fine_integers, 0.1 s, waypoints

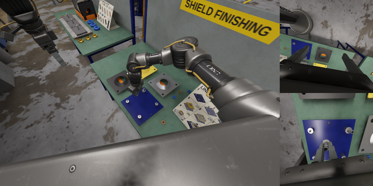R 513 -55 135, 0 -1 -100, 64 -77 1, 15. L 578 302 463, 0 0 -100, 86 50 0, 110. Base. Head -10 58. Camera 118 -12 774, 52 -9 -85, -17 -98 0
51323,-5490,13531,29480,10670,-23,1490,57786,30157,46291,-15655,-27211,-2,11000,0,0,0,-1740,10125

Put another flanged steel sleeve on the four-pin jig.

50589,1249,12534,29534,10700,89,0,57773,30170,46293,-15614,-27247,-3,11000,1,0,6,-1643,10152
